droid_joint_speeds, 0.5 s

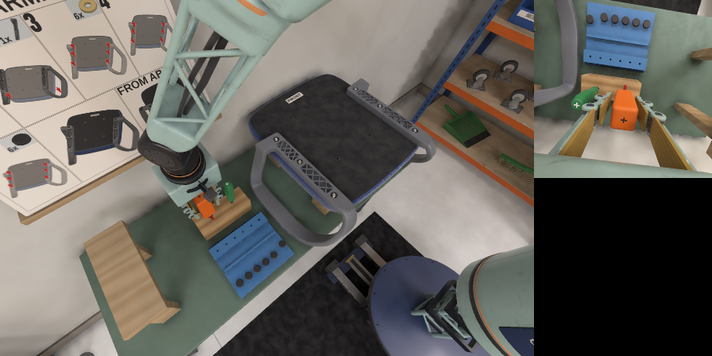R joints 57 58 88 -5 29 38, 504 -762 164, 0 -9 -100, 100 -1 0, 58. Torso joints 155. Base. Camera 544 -409 841, -31 -39 -87, -78 63 -1

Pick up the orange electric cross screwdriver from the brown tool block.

[0.00, 0.00, -0.01, 0.00, 0.01, 0.00, 0.88, 0.000, 0.000, 0.000, 0.000]
